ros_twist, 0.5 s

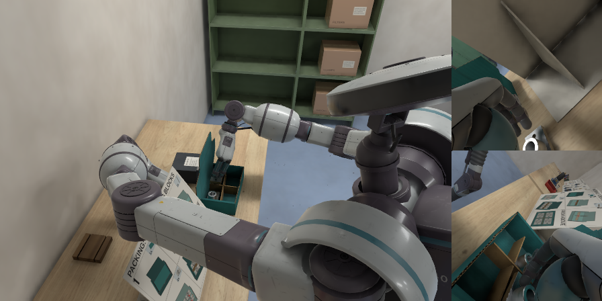R 703 -259 78, 27 17 -95, -49 87 2, 24, tips 21 34 153, 30 77 154, 6 79 155. L 784 -27 62, 7 -18 -98, 93 38 -1, 45, tips 22 -25 153, 30 -91 154, 6 -90 154. Base. Camera 8 563 1018, 49 -62 -61, -79 -62 -1

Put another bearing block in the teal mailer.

right_twist: {linear: {x: -0.007, y: 0.000, z: -0.065}, angular: {x: 0.00, y: 0.00, z: 0.00}}
right_gripper: {position: 0.009}
right_thumb: {thumb_x: 0.000, thumb_y: 0.000, thumb_z: 0.000}
right_index: {index_x: 0.000, index_y: 0.000, index_z: 0.000}
right_middle: {middle_x: 0.000, middle_y: 0.000, middle_z: 0.000}
left_twist: {linear: {x: 0.002, y: -0.007, z: -0.040}, angular: {x: -0.01, y: 0.01, z: -0.01}}
left_gripper: {position: 0.031}
left_thumb: {thumb_x: -0.001, thumb_y: -0.009, thumb_z: 0.000}
left_index: {index_x: 0.000, index_y: 0.012, index_z: 0.000}
left_middle: {middle_x: 0.000, middle_y: 0.012, middle_z: 0.000}
cmd_vel: {linear: {x: 0.000, y: 0.000}, angular: {z: 0.000}}
